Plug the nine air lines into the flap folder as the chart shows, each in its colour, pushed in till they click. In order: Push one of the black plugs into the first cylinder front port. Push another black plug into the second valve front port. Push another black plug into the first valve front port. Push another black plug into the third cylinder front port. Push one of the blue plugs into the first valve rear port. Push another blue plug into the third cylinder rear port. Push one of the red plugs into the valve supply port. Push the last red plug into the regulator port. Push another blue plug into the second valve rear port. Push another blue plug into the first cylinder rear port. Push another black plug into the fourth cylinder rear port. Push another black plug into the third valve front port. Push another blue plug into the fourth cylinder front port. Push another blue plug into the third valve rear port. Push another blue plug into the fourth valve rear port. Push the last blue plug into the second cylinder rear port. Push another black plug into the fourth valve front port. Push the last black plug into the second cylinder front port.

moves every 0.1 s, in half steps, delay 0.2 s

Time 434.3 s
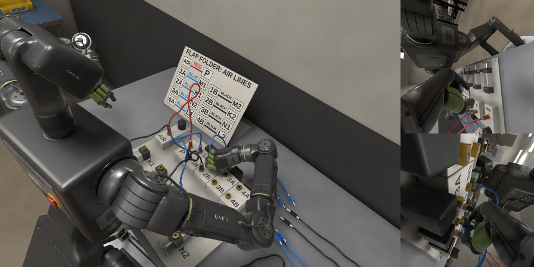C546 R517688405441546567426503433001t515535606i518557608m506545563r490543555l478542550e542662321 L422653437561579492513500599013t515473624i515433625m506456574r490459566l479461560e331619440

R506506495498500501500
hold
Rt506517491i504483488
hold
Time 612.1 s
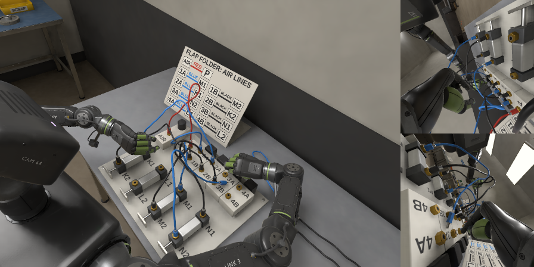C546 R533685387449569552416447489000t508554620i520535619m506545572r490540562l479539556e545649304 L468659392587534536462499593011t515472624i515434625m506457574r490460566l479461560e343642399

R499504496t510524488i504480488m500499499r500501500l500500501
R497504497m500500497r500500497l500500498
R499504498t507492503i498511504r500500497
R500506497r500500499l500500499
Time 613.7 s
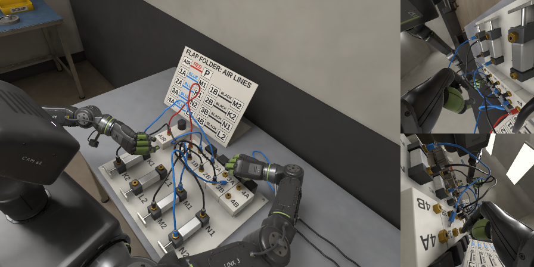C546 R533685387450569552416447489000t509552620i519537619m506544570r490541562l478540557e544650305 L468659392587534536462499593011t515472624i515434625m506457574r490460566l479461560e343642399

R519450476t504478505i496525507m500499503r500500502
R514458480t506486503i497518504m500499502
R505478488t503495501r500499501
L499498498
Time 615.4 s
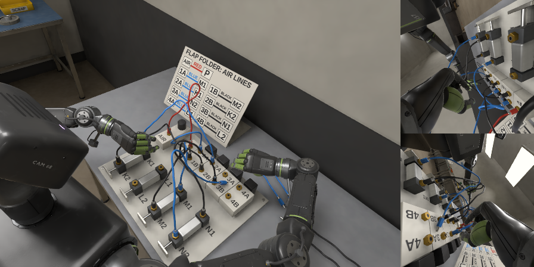C546 R539674382448569551416447486011t515528625i515565625m506544574r490540566l478539559e552646299 L467659392587535536462499592011t515472624i515434625m506457574r490460566l479461560e343641394

R502498499 L492498506500504500500 B502488511
L492498506502504499500 B502487511
L491498504502506499500 B502486512
L491498504 B502485513
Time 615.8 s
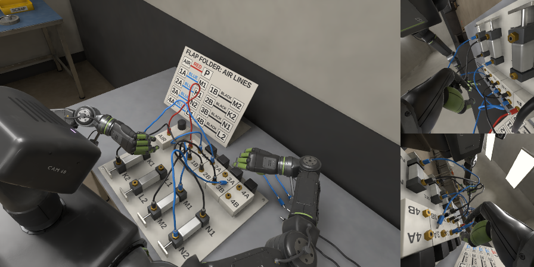C546 R541674383447569549417447484011t515528625i515565625m506544574r490540566l478539559e556646300 L468659392587534536462500592011t515472624i515434625m506457574r490460566l479461560e344641388

L490498507501504502500 B502484513
L490498507501506502500 B502484513
L490498507500506500500 B502484514
L488498508500506500500 B503484514
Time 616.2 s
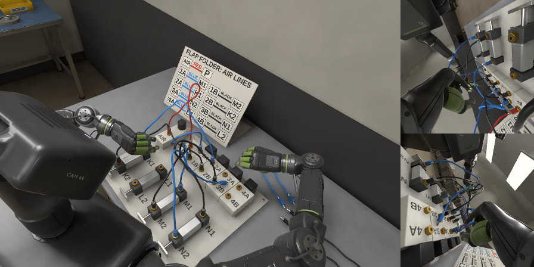C546 R543674384445569547418447480011t515528625i515565625m506544574r490540566l478539559e562646302 L468659392587534536462499592011t515472624i515434625m506457574r490460566l479461560e345641381

L488498508500506500500 B503484514
L489498509500506500500 B503484515
L490498507500506500500 B502483515
L490498506500504500500 B502483514
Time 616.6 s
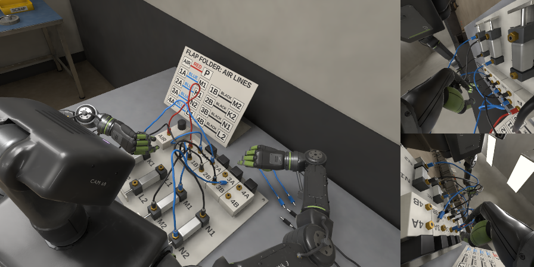C546 R546674386442569545419447476011t515528625i515565625m506544574r490540566l478539559e569646305 L468659392587534536462499593011t515472624i515434625m506457574r490460566l479461560e349641371

L490498504500504500500 B502484514
L490498506500506500500 B503484514
L489498509500506500500 B503484513
L491498508500506500500 B502485513
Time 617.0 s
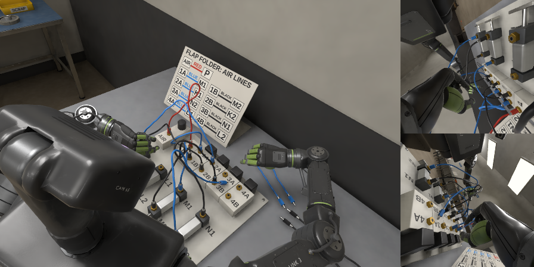C546 R548673387441568542420447473011t515528625i515565625m506544574r490540566l478539559e574646307 L468659392587534536462499592011t515472624i515434625m506457574r490460566l479461560e351641366

L492498507500504500500 B502486513
L491498505500504500500 B502486512
L491498505500504500500 B502487511
L493498504500504500500 B502488510
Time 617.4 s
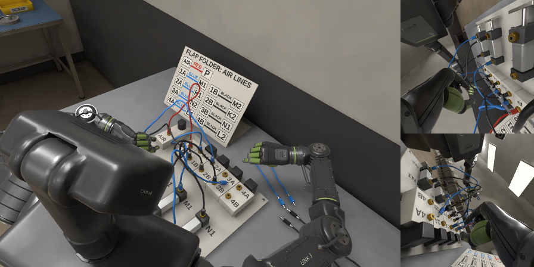C546 R551674389439569540421447470011t515528625i515565625m506544574r490540566l478539559e579646310 L468659392587534536461499592011t515472624i515434625m506457574r490460566l479461560e354642360

L491498505500504500500 B502489510
L493498504500504500500 B501490509
L495498503 B501491508
L495498503502502499500 B501492507
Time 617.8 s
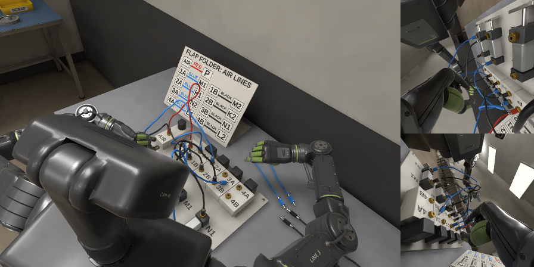C546 R552674390438568538422447468011t515528625i515565625m506544574r490540566l478539559e584646312 L468659392587534536462500592011t515472624i515434625m506457574r490460566l479461560e358642355

L495498503 B501493506
L496500500500502500500 B501494505
L496498500 B501495504
L498498501500502500500 B501497503
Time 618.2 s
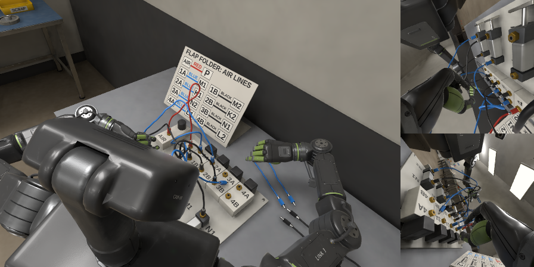C546 R553674391437569537422447466011t515528625i515565625m506544574r490540566l478539559e587646314 L468659392587534537461499592011t515472624i515434625m506457574r490460566l479461560e360643352

hold
B500499500
hold
hold
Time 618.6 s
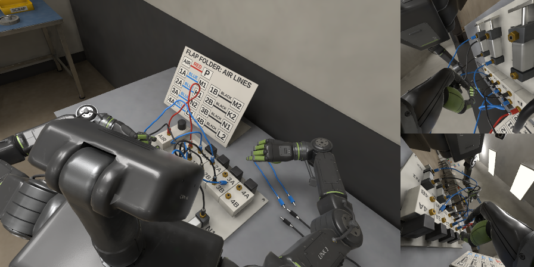C546 R554674392437568536423447465011t515528625i515565625m506544574r490540566l478539559e588646315 L468659392587534536462499592011t515472624i515434625m506457574r490460566l479461560e361643351

hold
L499498498
hold
hold
hold
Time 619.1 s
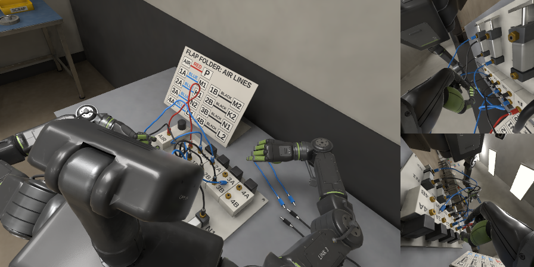C546 R554674391437569536423447466011t515528625i515565625m506544574r490540566l478539559e588646314 L468659392587534536462499592011t515472624i515434625m506457574r490460566l479461560e361643351

R493498494505488491500
R487496491510478484500
R483494492513474481500
R482496490512474479500
R484496490512474479500
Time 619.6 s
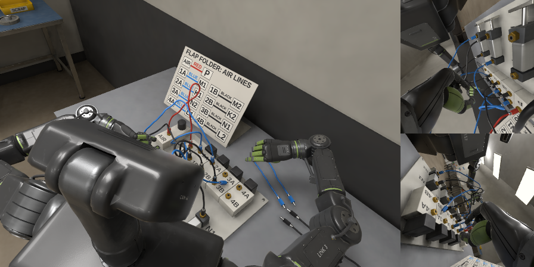C546 R553673391438571534423453457011t515528625i515565625m506544574r490540566l478539559e587644316 L468659392587534536462499592011t515472624i515434625m506457574r490460566l479461560e361643351

R486498489511472482500
R484498490511472482500
R485498491511474482500
R485496491513474481500
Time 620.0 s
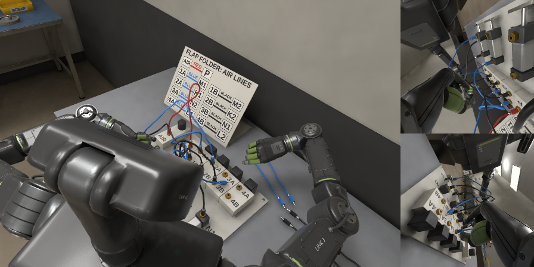C546 R549673389443577529428469438011t515528625i515565625m506544574r490540566l478539559e585641320 L468659392587534536462499592011t515472624i515434625m506457574r490460566l479461560e361643351

R484498490511472480500
R484498490511472480500e490478518
R484500490511472482500
R484500490511472482500
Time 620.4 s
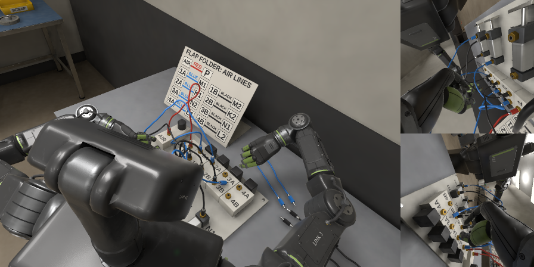C546 R546674387449582525439485422011t515528625i515565625m506544574r490540566l478539559e583637324 L468659392587534536462499592011t515472624i515434625m506457574r490460566l479461560e361643351

R484502490510472482500
R485502491509472481500
R487502491509472481500
R486502489509472481500
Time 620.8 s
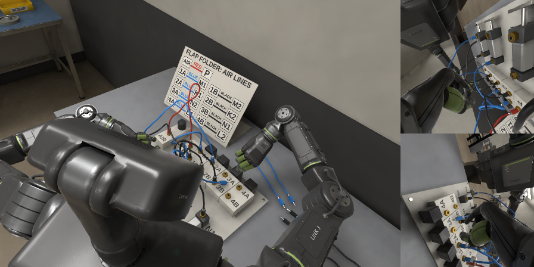C546 R542675385457588521458502409011t515528625i515565625m506544574r490540566l478539559e581633327 L468659392587534536462499592011t515472624i515434625m506457574r490460566l479461560e361643351

R486502489509472481500
R487502491507472481500e487482515
R485504491507472481500e487474515
R485504491507472481500e487472515
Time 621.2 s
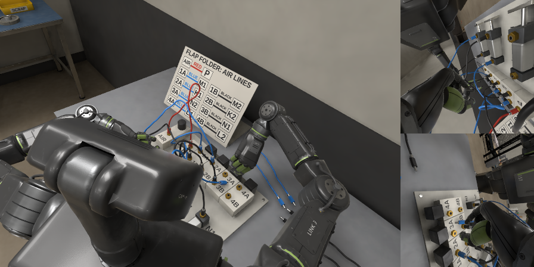C546 R540676384465592519477511403011t515528625i515565625m506544574r490540566l478539559e579632329 L468659392587534536462499592011t515472624i515434625m506457574r490460566l479461560e361643351

R486506489505472482500
R486506489504472480500e483474516
R486504489506472480500e483468516
R486504489504472480500
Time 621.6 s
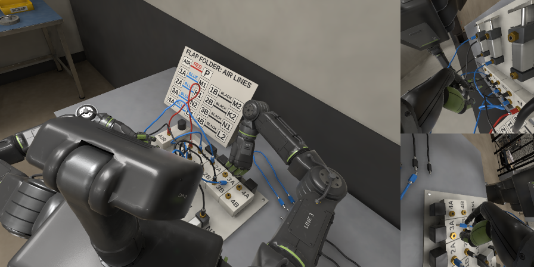C546 R537677382474595517500518402011t515528625i515565625m506544574r490540566l478539559e577627332 L468659392587534536462499592011t515472624i515434625m506457574r490460566l479461560e361643351

R486508489503472481500e478474519
R487510491502478484500e478470514
R487510491501484487500
R487514491501490493500
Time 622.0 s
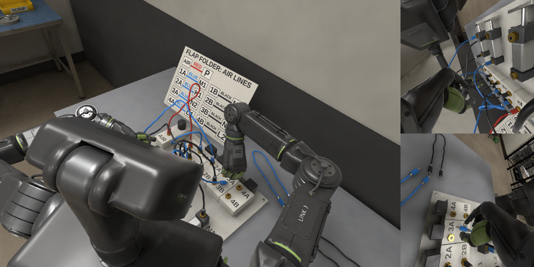C546 R534679380485598516524519405011t515528625i515565625m506544574r490540566l478539559e573620335 L468659392587534536462499592011t515472624i515434625m506457574r490460566l479461560e361643351

R489516490
R495512494
hold
hold
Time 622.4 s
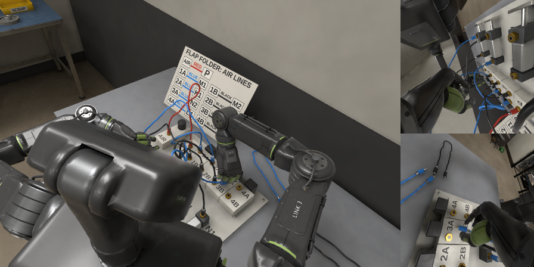C546 R531683379490598515533518407011t515528625i515565625m506544574r490540566l478539559e570620337 L468659392587534536462499592011t515472624i515434625m506457574r490460566l479461560e361643351

hold
R493510494499498498500
R490520493497498497500
R490520493497498497500
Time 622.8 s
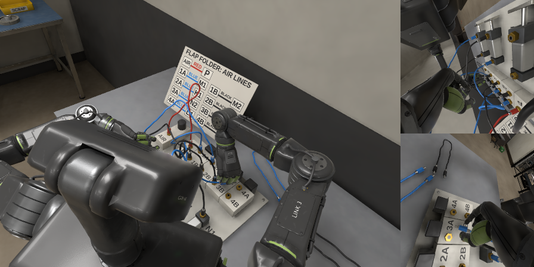C546 R531683379490598515533518407011t515528625i515565625m506544574r490540566l478539559e570620337 L468659392587534536462499592011t515472624i515434625m506457574r490460566l479461560e361643351

R494516496498498496500
R498510496
R501506497
R503506497
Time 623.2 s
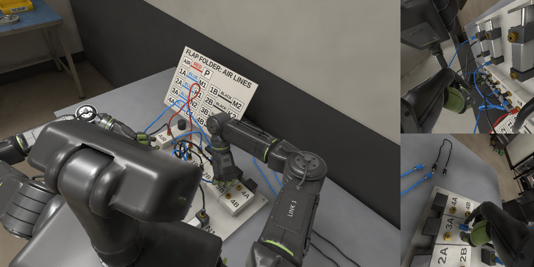C546 R529688378493599513535515407011t515528625i515565625m506544574r490540566l478539559e567622339 L468659392587534536462499592011t515472624i515434625m506457574r490460566l479461560e361643351

R501506497
hold
hold
Rt500507500i500495500
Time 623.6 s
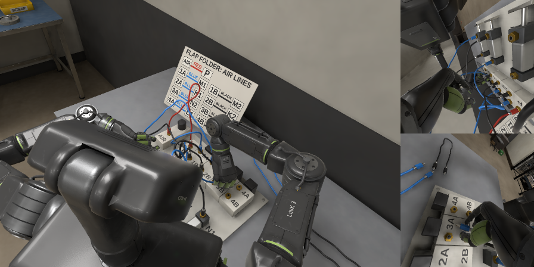C546 R529690378493599513535515407011t515528625i515565625m506544574r490540566l478539559e567623339 L468659392587534536462499592011t515472624i515434625m506457574r490460566l479461560e361643351

hold
Ri501495500
Rt500506500
Rt501512496i502489496m500500499r500500499
Rt503523490i504477490m500500497r500500497l501500497
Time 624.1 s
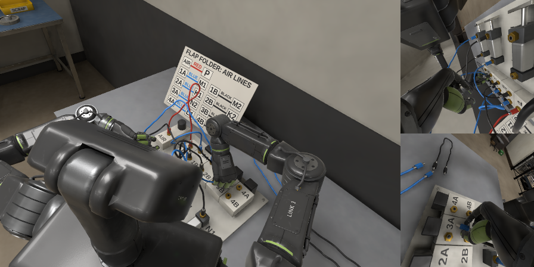C546 R529690378493599513535515407004t515533625i515561626m506543574r490540566l478539559e567623339 L468659392587534536462499592011t515472624i515434625m506457574r490460566l479461560e361643351

Rt504531484i506469484
Ri505471485m500500497r500500497
Rm500500497r500500497l501500498
Rt505530486i505471486m500500497l501500498
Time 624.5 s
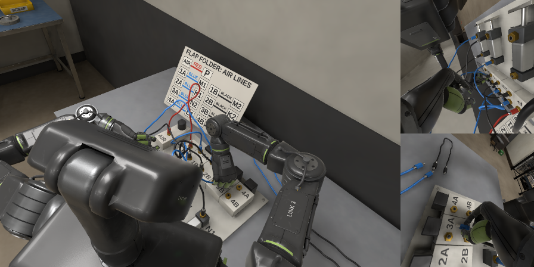C546 R529689378493599513535515407000t515536624i516559625m506544572r490540564l479539557e567623339 L468659392587534536462499592011t515472624i515434625m506457574r490460566l479461560e361643351

Rm500500497r500500497l500500498
Rt505523490i503477490m500500497r500500497l500500498
Rt505515495i502486495m500500497l500500498
Rt505514495i501487495m500500497r500501497l500501498
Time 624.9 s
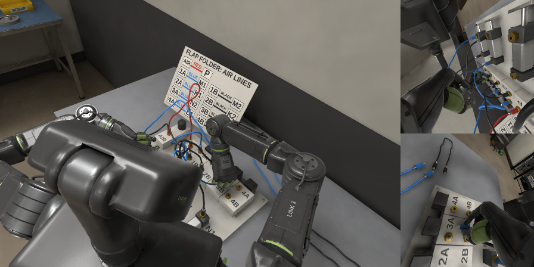C546 R529689378493599513535515407000t513536624i517558625m506544568r490540561l479539555e567623339 L468659392587534536462499592011t515472624i515434625m506457574r490460566l479461560e361643351

Rm500500497
Rl500501499
hold
Rm500501499r499502499l500501499
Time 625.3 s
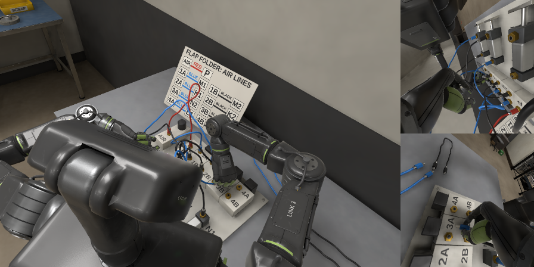C546 R529690378493599513535515407001t515535624i517559625m506544565r490540557l479540552e567623339 L468659392587534536462499592011t515472624i515434625m506457574r490460566l479461560e361643351

R501492497
R501484497
R504480498501504506500e505488498
R508484499499508518500
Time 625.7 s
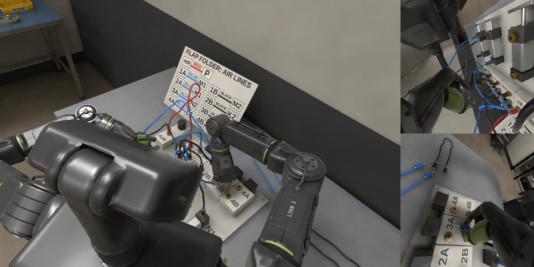C546 R529689378493599513535515407002t515535624i517559625m506545563r490542556l478541551e567623339 L468659392587534536462499592011t515472624i515434625m506457574r490460566l479461560e361643351

R513488499501512526500
R512490497502514528500
R510486498502516530500
R509488500502516530500
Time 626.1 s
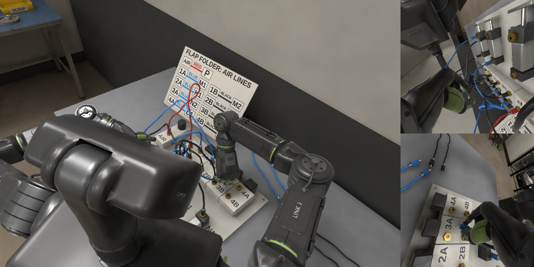C546 R530686378482597514528518406002t515535624i517559625m506545563r490542556l478541551e572623336 L468659392587534536462499592011t515472624i515434625m506457574r490460566l479461560e361642351

R509490500502516528500
R507490501502518528500
R507492501503518527500t504515495i501487496r500501499l500501500
R508494503505518526500e527512472
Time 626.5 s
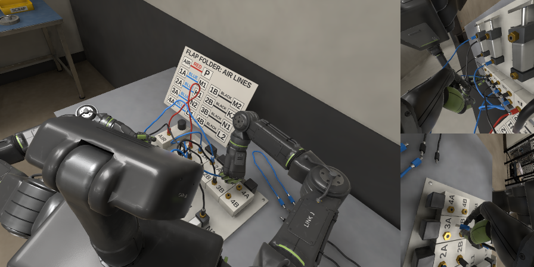C546 R531683379464591519512524404002t515535624i517559625m506545563r490542556l478541551e579626330 L468659392587534536462499592011t515472624i515434625m506457574r490460566l479461560e361642351

R503496503505520526500
R502496504505520526500
R501496506505520526500
R501498508505522526500
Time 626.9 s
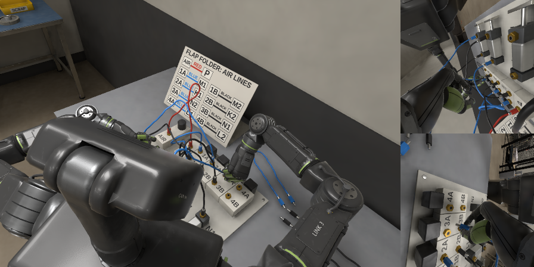C546 R531682380450582527492527404002t516535624i516559625m507545563r490543556l478542551e585629324 L468659392587534536462499592011t515472624i515434625m506457574r490460566l479461560e361643351

R501500508506522524500
R499500507508522523500
R498500505507522521500
R499502507506520519500
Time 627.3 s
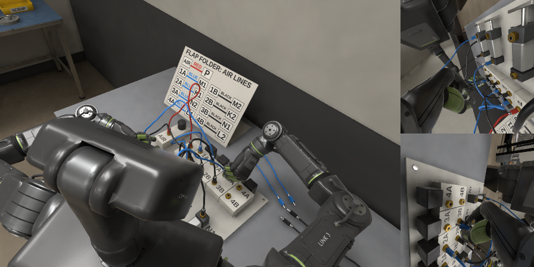C546 R531682383441570539472528408002t517536624i516559625m507545563r490543556l478542551e589634318 L468659392587534536462499592011t515472624i515434625m506457574r490460566l479461560e361643351

R498504510504514514500
R500508509502508505500t501513496i502486495
R501508506501502502500e498500505
hold
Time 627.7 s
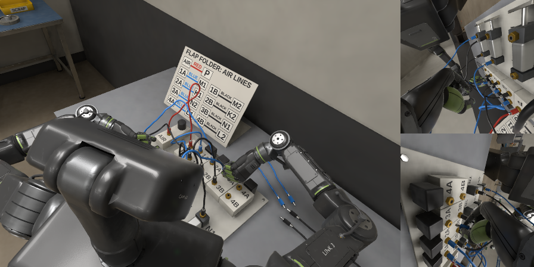C546 R530682385439560551455527415000t518537624i516558625m507545563r490543556l478542551e591639313 L468659392587534536462499592011t515472624i515434625m506457574r490460566l479461560e361643351

hold
hold
hold
hold
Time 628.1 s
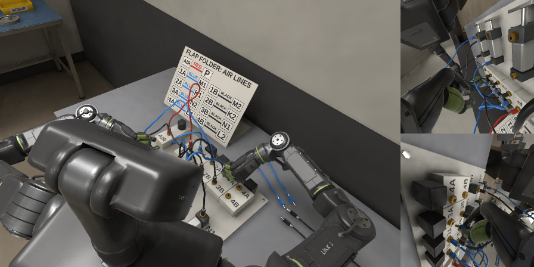C546 R530683386438560552454526415000t517538624i516558625m507545563r490543556l478542551e591639313 L468659392587534536462499592011t515472624i515434625m506457574r490460566l479461560e361643351

Rt500512496i502486494
hold
Rt501514495i503484494
Rt501515495i503484494
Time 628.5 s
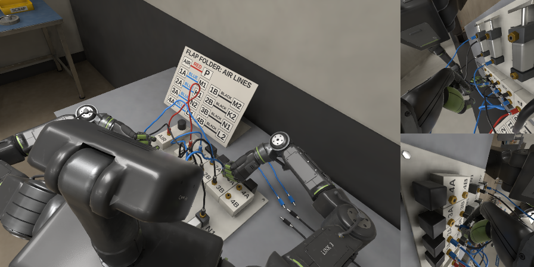C546 R530683386439560552454526415000t517538624i516558625m507545563r490543556l478542551e591639313 L468659392587534536462499592011t515472624i515434625m506457574r490460566l479461560e361643351

Rt502516494
Rt502517494i503483493
Ri503482493
Rt502518493i502481492
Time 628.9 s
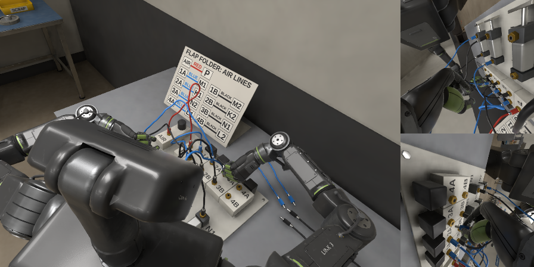C546 R530683386439560552454526415000t516538624i517557625m507545563r490543556l478542551e591639313 L468659392587534536462499592011t515472624i515434625m506457574r490460566l479461560e361643351

hold
Rt503519493i503480492
Rt503519492i504480491
Rt503520492i504479491
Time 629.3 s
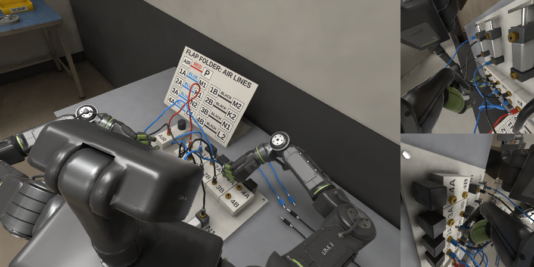C546 R530683386439560552454526415000t515538624i516557625m507545563r490543556l478542551e591639313 L468659392587534536462499592011t515472624i515434625m506457574r490460566l479461560e361643351

hold
Rt504521492i502478490
Rt505522491
Rt502520491i503482491
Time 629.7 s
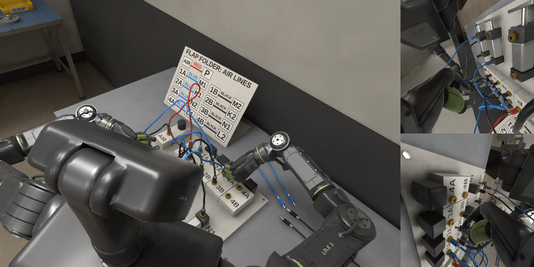C546 R530683386439560552454526415000t515538624i517557625m507545563r490543556l478542551e591639313 L468659392587534536462499592011t515472624i515434625m506457574r490460566l479461560e361643351

Rt503523489i504479489
Rt500499502i499502502m500499512r500497511l501497509
Rt500499502
Rt501500502i500500502
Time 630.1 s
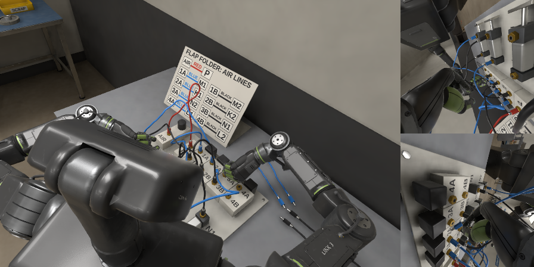C546 R530683386439560552454526415000t515543622i518552623m507545563r490543556l478542551e591639313 L468659392587534536462499592011t515472624i515434625m506457574r490460566l479461560e361643351

Rt500502500i500496500
Rt502514495i502486495m500500499r500501499l500500499
Rt503526489i505475488m500500497r500500497l500500497
Rt504532484i506470483l501500497
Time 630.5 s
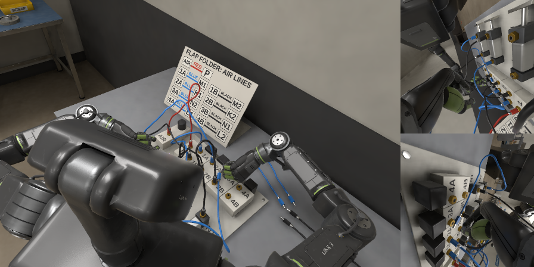C546 R530683386439560552454526415000t515541625i516554626m507544574r490540566l479539560e591639313 L468659392587534536462499592011t515472624i515434625m506457574r490460566l479461560e361643351

Rt505533483i507469482m500500497r500500497l501501497
Rm500500497r500500497l501501497
Rm500500497r500500497
Rm500500497r500500497l500500498
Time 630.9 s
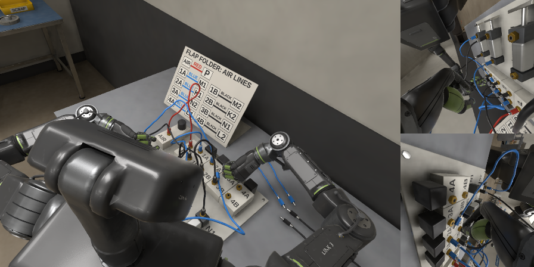C546 R530683386439560552454526415000t512544624i517551625m507544571r490540563l479539557e591639313 L468659392587534536462499592011t515472624i515434625m506457574r490460566l479461560e361643351

Rm500500497r500501497l500500498
Rm500500497l500500498
Rm500500497r500501497l500501498
Rm500500497
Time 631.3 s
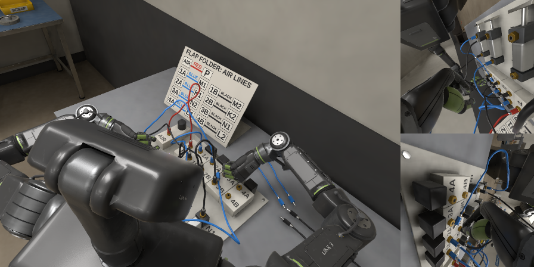C546 R530683386439560552454526415000t512544624i517551625m507544568r490540560l479540554e591639313 L468659392587534536462499592011t515472624i515434625m506457574r490460566l479461560e361643351

Rr500501498l500501499
Rm500501498r500501499l500501499
Rr500501499
Rr500501499
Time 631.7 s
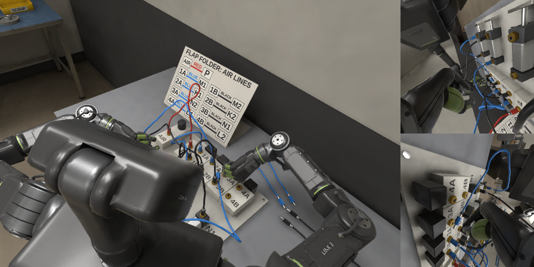C546 R530683386439560552454526415000t512544624i517551625m507544564r490541557l479541552e591639313 L468659392587534536462499592011t515472624i515434625m506457574r490460566l479461560e361643351

R501502497
R503508497
R505506496
R503502497
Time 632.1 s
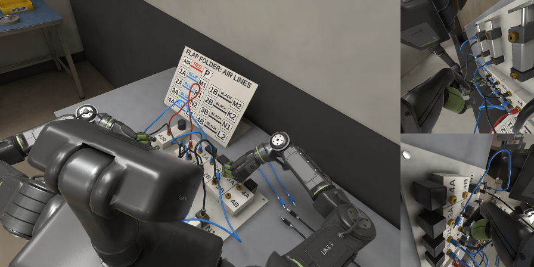C546 R530684386439560552454526415000t512544624i517551625m507545563r490542556l478542551e591639313 L468659392587534536462499592011t515472624i515434625m506457574r490460566l479461560e361643351

R501500497
R499504498
R501504497
R501504497
